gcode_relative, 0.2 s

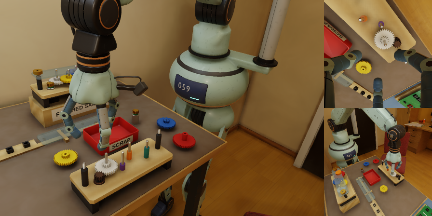R 607 72 132, 0 -1 -100, 99 13 0, 62, tips 0 -39 147, 34 20 146, -34 19 147. Base. Camera 902 434 452, -73 -49 -48, -60 80 10

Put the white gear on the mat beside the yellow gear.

G91 G1 X-2.3 Y19.6 Z-3.7 A-0.2 B-0.2 C9.2 S62.2
